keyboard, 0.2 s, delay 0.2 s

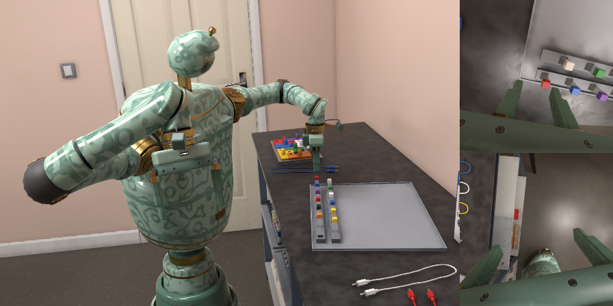R -113 402 849, 11 95 -29, -93 -1 -37, 110. L 247 605 1527, -1 100 -1, -13 -1 -99, 42. Base. Camera 702, -3 33 94, 100 9 0

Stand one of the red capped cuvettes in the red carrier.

L> f2 s2
